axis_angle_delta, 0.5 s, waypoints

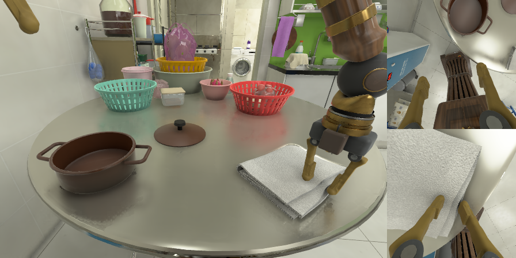R 210 -457 764, 2 0 -100, -100 7 -2, 32. L 430 -13 1037, 0 0 -100, 0 -100 0, 100. Camera 158 -60 1019, 68 -59 -43, -65 -76 1

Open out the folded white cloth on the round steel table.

right position: 1.2 0.0 -0.2; rotation: -0.83 0.42 -0.35 0.2; gripper: 0.8
left position: 0.0 0.0 0.0; rotation: -0.47 -0.88 0.00 0.1
